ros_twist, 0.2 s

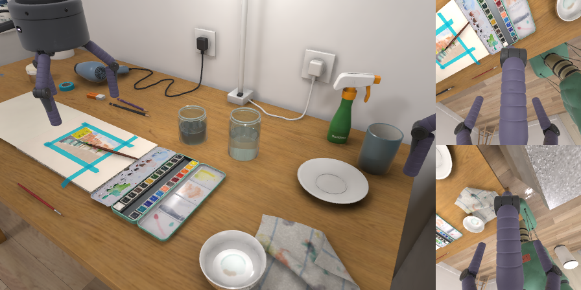R 551 -155 268, 0 0 -100, 0 -100 0, 102. L 470 340 254, 0 0 -100, 0 -100 0, 102. Camera 246 -65 474, 68 45 -58, 55 -83 0

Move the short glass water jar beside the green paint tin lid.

right_twist: {linear: {x: 0.000, y: -0.002, z: -0.084}, angular: {x: 0.00, y: 0.00, z: 0.00}}
right_gripper: {position: 0.102}
left_twist: {linear: {x: -0.001, y: 0.001, z: -0.083}, angular: {x: 0.00, y: 0.00, z: 0.00}}
left_gripper: {position: 0.102}
